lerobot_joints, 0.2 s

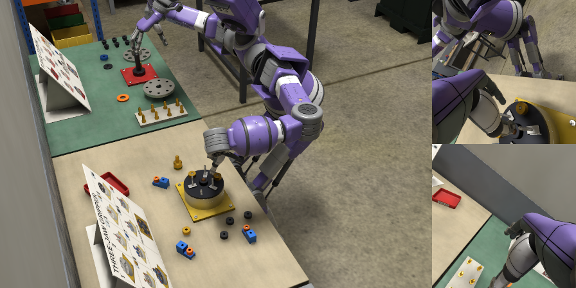R joints 132 48 -51 125 -94 115 -109, 422 -156 331, 0 0 -100, 100 0 0, 96, tips 15 -12 123, 21 106 124, 4 106 125, -13 107 122. L joints 142 80 -108 91 132 -98 -120, 409 370 142, 21 -16 -97, 63 77 1, 21, tips 15 -22 124, 15 -72 125, 6 -44 74, -10 -40 66. Torso joints 360. Base. Camera 888 1447 1211, -32 -70 -64, -90 43 -2
{"right_j1.pos": 132.0, "right_j2.pos": 47.8, "right_j3.pos": -51.4, "right_j4.pos": 125.3, "right_j5.pos": -94.3, "right_j6.pos": 114.8, "right_j7.pos": -109.4, "right_grip.pos": 100, "right_thumb_x.pos": 14.9, "right_thumb_y.pos": -11.9, "right_thumb_z.pos": 123.1, "right_index_x.pos": 21.1, "right_index_y.pos": 105.6, "right_index_z.pos": 124.2, "right_middle_x.pos": 3.9, "right_middle_y.pos": 106.2, "right_middle_z.pos": 125.3, "right_ring_x.pos": -12.6, "right_ring_y.pos": 106.7, "right_ring_z.pos": 121.6, "left_j1.pos": 141.7, "left_j2.pos": 80.0, "left_j3.pos": -107.8, "left_j4.pos": 90.8, "left_j5.pos": 132.4, "left_j6.pos": -97.9, "left_j7.pos": -120.4, "left_grip.pos": 22, "left_thumb_x.pos": 15.5, "left_thumb_y.pos": -21.9, "left_thumb_z.pos": 124.1, "left_index_x.pos": 15.2, "left_index_y.pos": -72.0, "left_index_z.pos": 125.1, "left_middle_x.pos": 6.1, "left_middle_y.pos": -43.5, "left_middle_z.pos": 74.2, "left_ring_x.pos": -9.7, "left_ring_y.pos": -40.4, "left_ring_z.pos": 65.6, "t1.pos": 360.0, "forward.pos": 0.0, "left.pos": 0.0, "turn_left.pos": 0.0}

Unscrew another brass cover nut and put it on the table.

{"right_j1.pos": 132.3, "right_j2.pos": 47.7, "right_j3.pos": -51.4, "right_j4.pos": 125.1, "right_j5.pos": -94.2, "right_j6.pos": 115.0, "right_j7.pos": -109.5, "right_grip.pos": 100, "right_thumb_x.pos": 14.9, "right_thumb_y.pos": -11.9, "right_thumb_z.pos": 123.1, "right_index_x.pos": 21.1, "right_index_y.pos": 105.6, "right_index_z.pos": 124.3, "right_middle_x.pos": 3.9, "right_middle_y.pos": 106.2, "right_middle_z.pos": 125.3, "right_ring_x.pos": -12.6, "right_ring_y.pos": 106.7, "right_ring_z.pos": 121.6, "left_j1.pos": 140.0, "left_j2.pos": 78.3, "left_j3.pos": -111.6, "left_j4.pos": 92.5, "left_j5.pos": 131.2, "left_j6.pos": -98.7, "left_j7.pos": -129.3, "left_grip.pos": 21, "left_thumb_x.pos": 16.0, "left_thumb_y.pos": -21.2, "left_thumb_z.pos": 124.1, "left_index_x.pos": 15.1, "left_index_y.pos": -71.6, "left_index_z.pos": 125.0, "left_middle_x.pos": 6.0, "left_middle_y.pos": -43.7, "left_middle_z.pos": 74.5, "left_ring_x.pos": -9.8, "left_ring_y.pos": -40.5, "left_ring_z.pos": 65.3, "t1.pos": 358.7, "forward.pos": -0.1, "left.pos": 0.0, "turn_left.pos": 0.0}
